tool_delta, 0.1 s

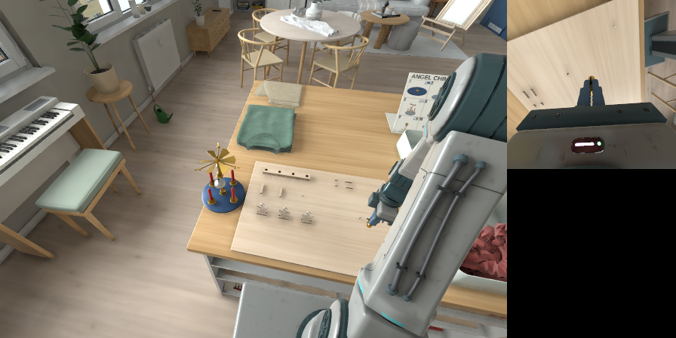R 387 656 366, 0 100 -1, -40 -1 -91, 4. Base. Head 10 48. Camera 784, 0 74 67, 100 0 0

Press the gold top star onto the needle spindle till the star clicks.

R447489484500500511496 B500500500
